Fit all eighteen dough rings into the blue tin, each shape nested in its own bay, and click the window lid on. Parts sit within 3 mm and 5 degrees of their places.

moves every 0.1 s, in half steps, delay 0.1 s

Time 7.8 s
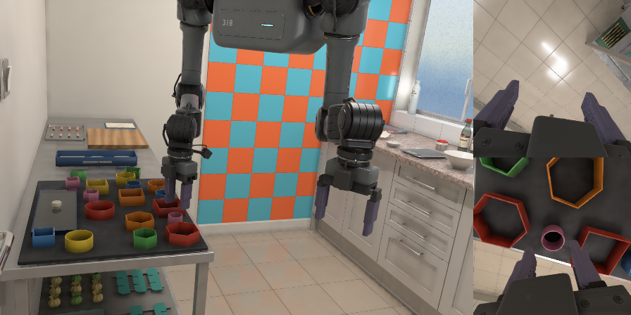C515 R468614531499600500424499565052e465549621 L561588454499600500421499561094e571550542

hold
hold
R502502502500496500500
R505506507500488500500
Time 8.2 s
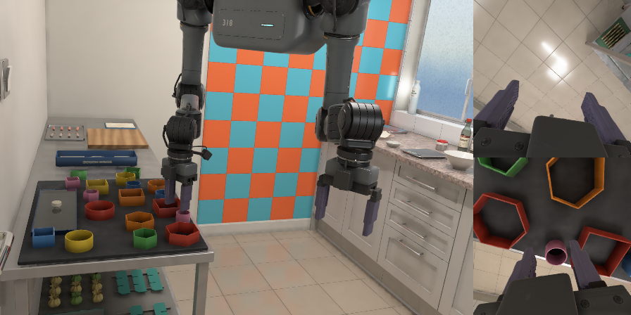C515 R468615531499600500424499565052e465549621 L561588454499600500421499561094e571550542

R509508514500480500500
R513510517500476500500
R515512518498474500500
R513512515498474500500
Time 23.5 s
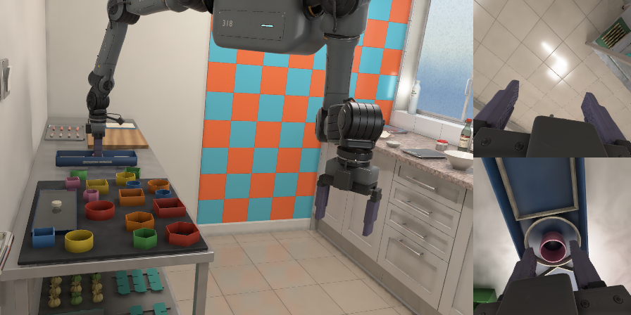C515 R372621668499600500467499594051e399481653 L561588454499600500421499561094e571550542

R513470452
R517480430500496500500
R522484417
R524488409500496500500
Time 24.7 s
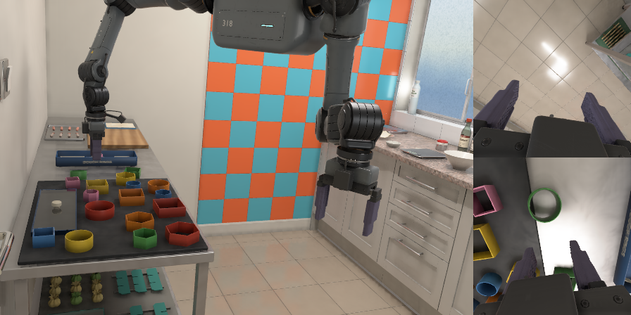C515 R385610617499600501458499591051e397475651 L561588454499600500421499561094e572550542

R524502407500496500500
R523504405500494500500
R523506405
R522506407500496500500
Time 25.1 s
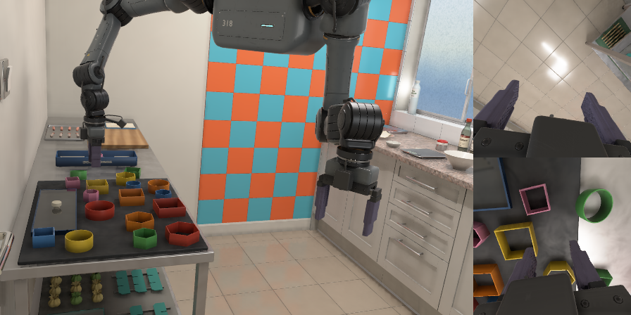C515 R391610596499600501455499589051e395485645 L561588454499600500421499561094e572550542

R522508409500496500500e491552449
R521510413500496500500e492550443
R520512416500496500500e496548444
R519516432500496500500
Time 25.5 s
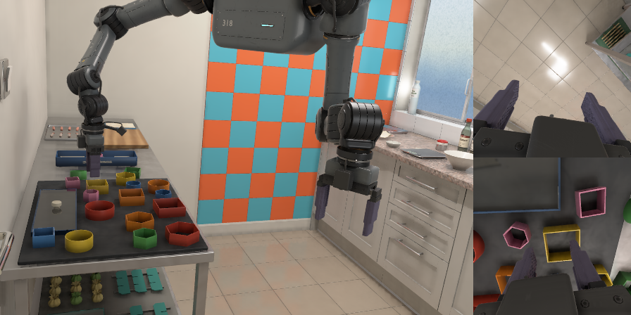C515 R396612576499600500452499588051e393496634 L561588454499600500421499561094e572550542

R514520448
R507520469500498500500
R503518484
R501510494
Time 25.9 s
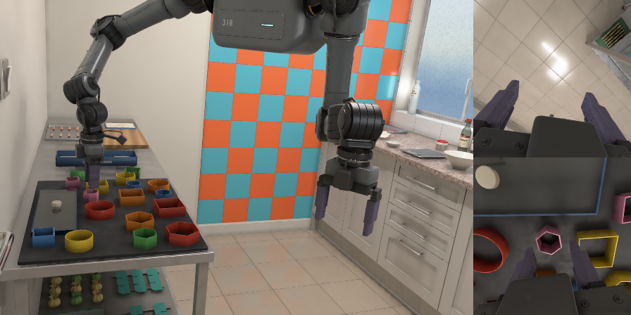C515 R399616564499600501450499587051e394505625 L561588454499600500421499561094e571550542

hold
hold
hold
R500504502
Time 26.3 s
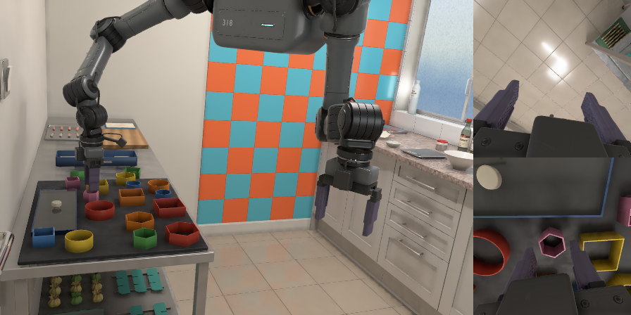C515 R399617563499600501450499587051e394506624 L561588454499600500421499561094e571550542

R500508500
R500510500
R500510500
R500512500
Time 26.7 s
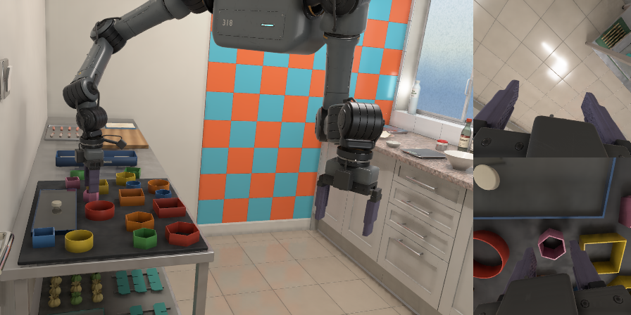C515 R399619563499600500450499587051e394506624 L561588454499600500421499561094e571550542

R500512500
R500510500
R500510500
R500512500
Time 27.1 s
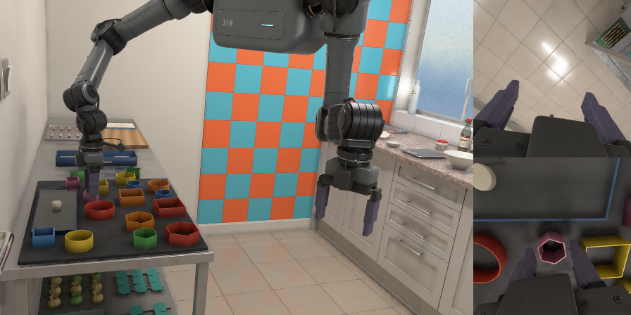C515 R399622563499600501450499587051e395508623 L561588454499600500421499561094e571550542

R500512500
R500510500
R500506500
hold
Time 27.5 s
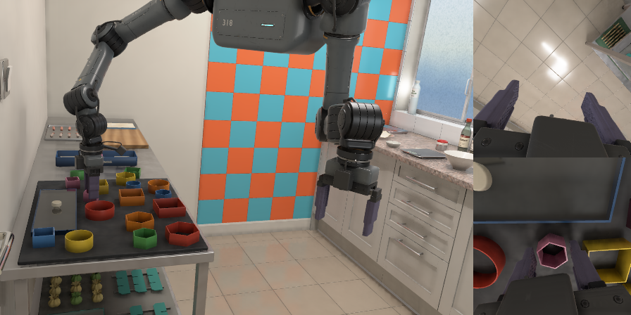C515 R399624563499600501450499587051e395509622 L561588454499600500421499561094e571550542

hold
R500500500500500502497
hold
hold
hold
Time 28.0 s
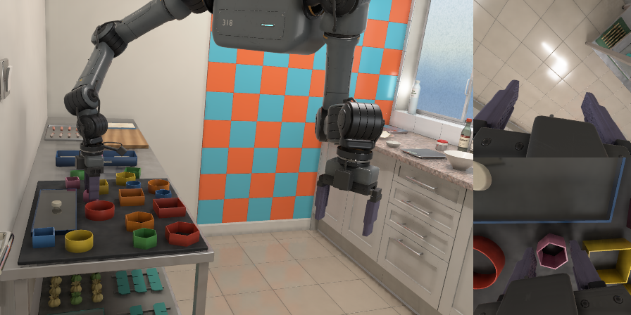C515 R399624563498600500450499587051e396509622 L561588454499600500421499561094e571550542

R500500500500500500497
hold
R500500500500500500497
hold
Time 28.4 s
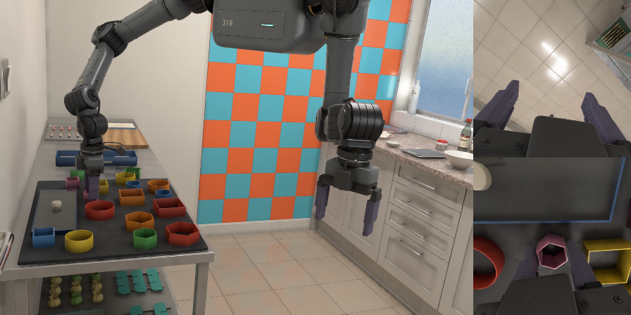C515 R399624563498600500450499587045e396509622 L561588454499600500421499561094e571550542

R500500500500500500497
hold
R500500500500500500497
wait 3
R500490500
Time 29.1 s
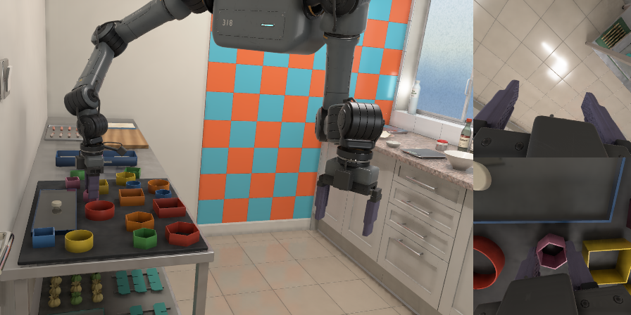C515 R399624563498600500450499587040e396509622 L561588454499600500421499561094e571550542

R500476500
R498462500
R499454504
R498454518
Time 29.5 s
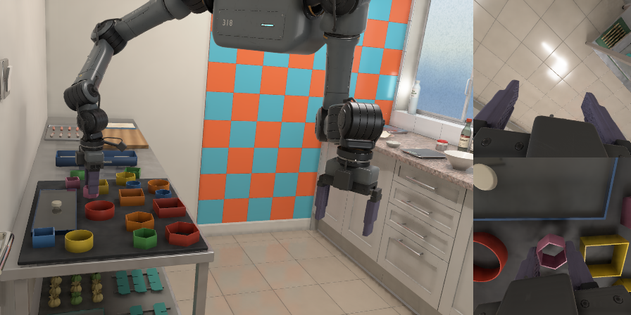C515 R399619563498600500450499587040e395507624 L561588454499600500421499561094e571550542

R500460537500502498500
R500470566500504498500
R500478586500504500500
R497484598500504500500
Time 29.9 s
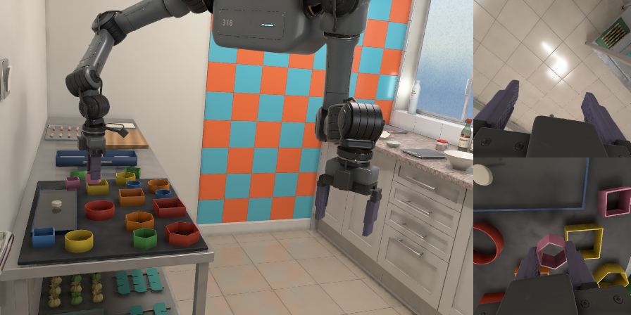C515 R399610571498600500452499587040e393498632 L561588453499600500421499561094e571550542

R497490600500504500500
R496492602500504500500
R498492604500506500500
R498494602500506500500
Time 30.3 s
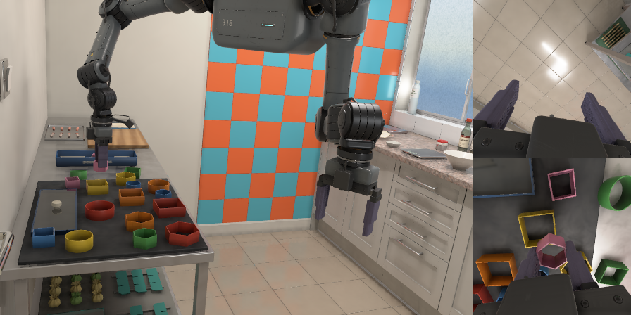C515 R398608594498600501454498589040e395484645 L561588454499600500421499561094e571550542

R499496600500506498500
R499498600
R496498603500504500500
R495500605500506500500
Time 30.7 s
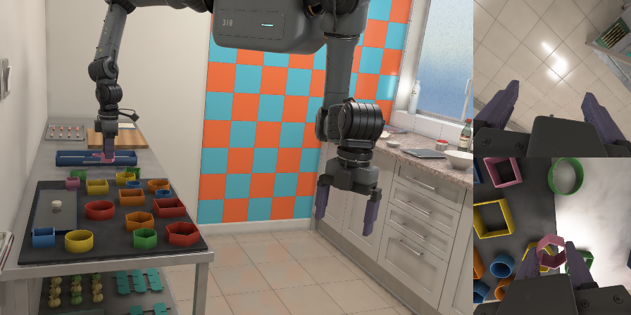C515 R397607616499600501458498591040e398471652 L561588454499600500421499561094e571550542

R495502605500506500500
R496504603500506500500
R496504602500506500500
R496506602500504500500
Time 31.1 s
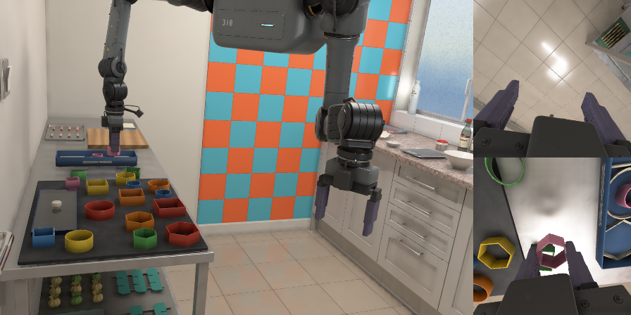C515 R396607639499600501462498593040e399464654 L561588454499600500421499561094e571550542

R496510602500504502500
R499514598500506502500
R501516590500506500500
R500520574
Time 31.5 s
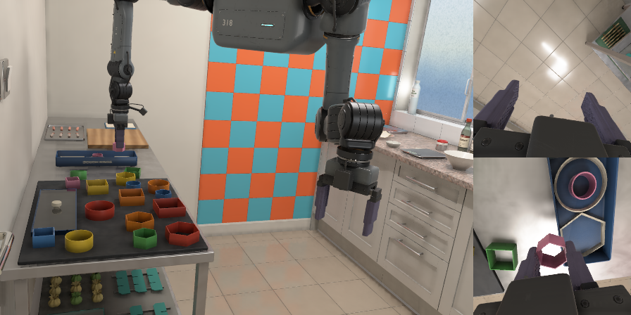C515 R396609662498600501466499594040e399464655 L561588454499600500421499561094e571550542

R500522557502502500500
R501522535
R500520518500502500500
R500512508
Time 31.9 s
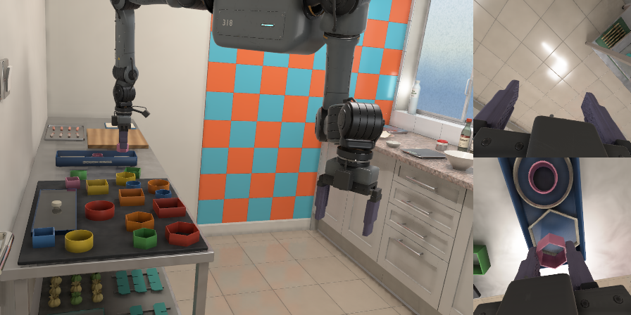C515 R396614675498600501468498595040e400471655 L561588454499600500421499561094e571550542

hold
hold
hold
hold
R498504500
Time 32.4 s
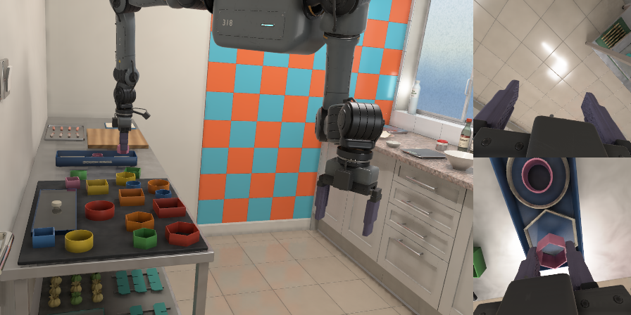C515 R396615676499600501468498595040e400473655 L561588454499600500421499561094e571550542

R498512500
R500520500
R502524500
R500524500
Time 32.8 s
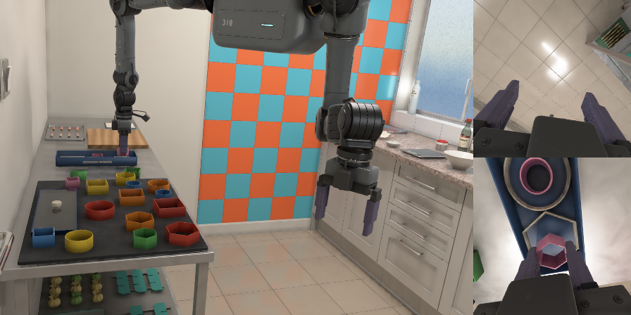C515 R396619676499600501468498595040e400475655 L561588454499600500421499561094e571550542

R500522498
R500518500
R500514500
R500508500
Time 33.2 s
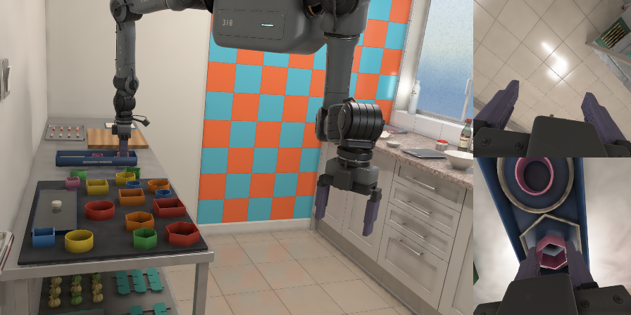C515 R396623676499600501468498595040e401480655 L561588454499600500421499561094e571550542

hold
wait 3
R500502500
R498504500500498500500
R500504500
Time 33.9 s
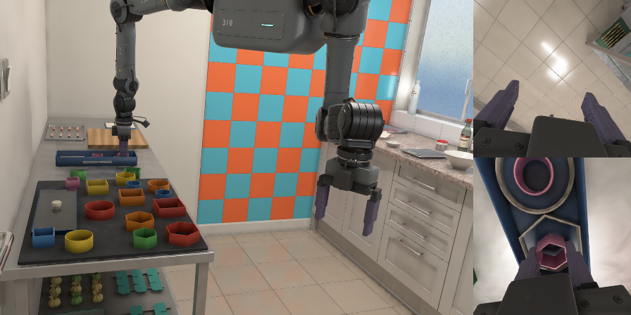C515 R395624676498600501468498595040e401482655 L561588454499600500421499561094e571550542

R500504500
hold
R500502500
hold
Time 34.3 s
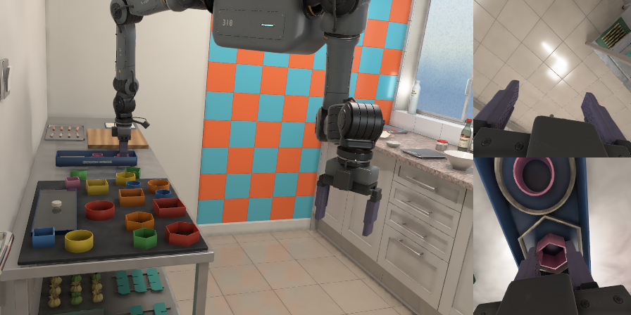C515 R395625676498600501467498594040e401482655 L561588454499600500421499561094e571550542

R500500500
hold
hold
hold
hold
hold
R500500500500500500511
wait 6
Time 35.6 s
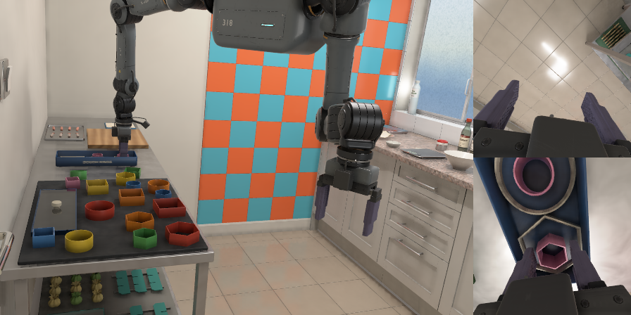C515 R395625676498600501467498594051e401482655 L561588454499600500421499561094e571550542

hold
R500490500
R500478500
R500466500
R497458493
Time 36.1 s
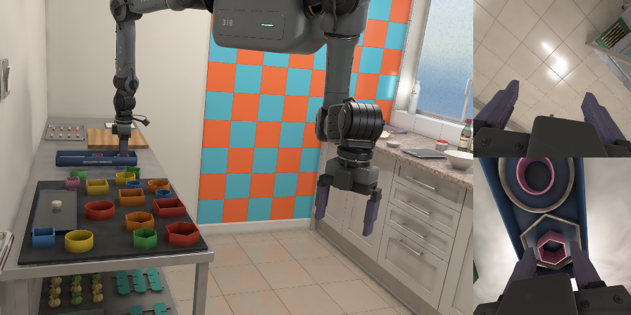C515 R395621676498600501467498594051e401480655 L561588454499600500421499561094e571550542

R492462472
R487470446500498500500
R484480423500496498500
R480486414500496498500
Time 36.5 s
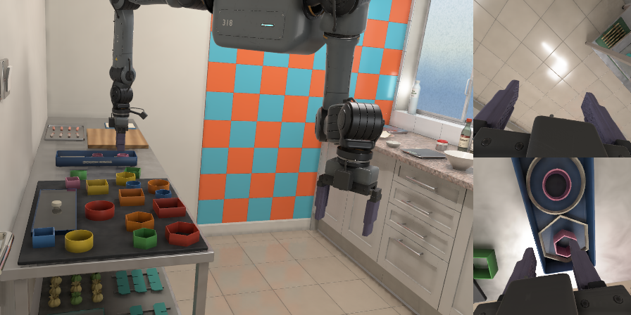C515 R394614668498600502466498594051e400470655 L561588454499600500421499561094e571550542

R477490407500494500500
R476490403500494500500
R476492403498496500500
R478494405498496500500
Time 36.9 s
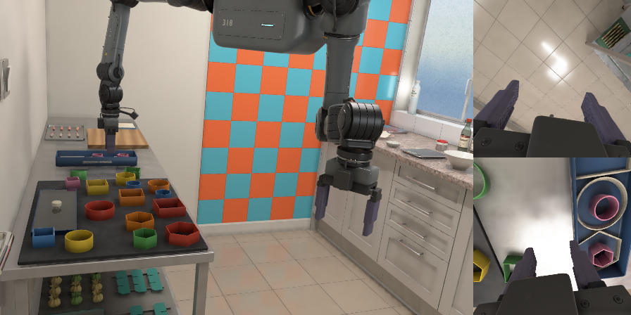C515 R389611646498600501463498593051e399467654 L561588454499600500421499561094e571550542

R480498405500496500500
R480500404500496500500
R481502402500494500500
R478504403500494500500
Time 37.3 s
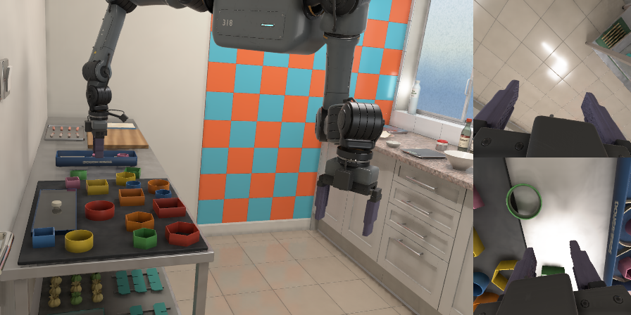C515 R384611625498600501460499591051e398471652 L561588454499600500421499561094e571550542

R478506403500496500500
R478508405500496500500
R479512409500496500500
R482514416500496500500
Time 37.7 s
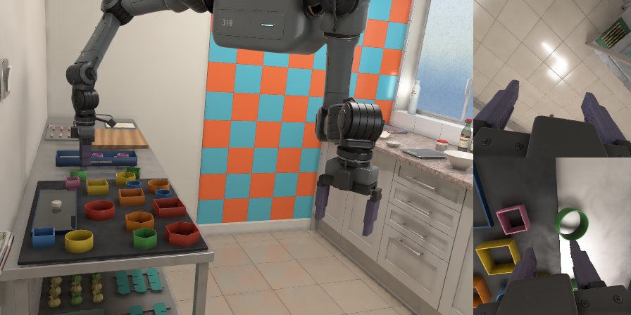C515 R379612604498600501456499590051e396482647 L561588454499600500421499561094e571550542

R485518429500496500500
R487520448
R493520468500498500500
R495518485
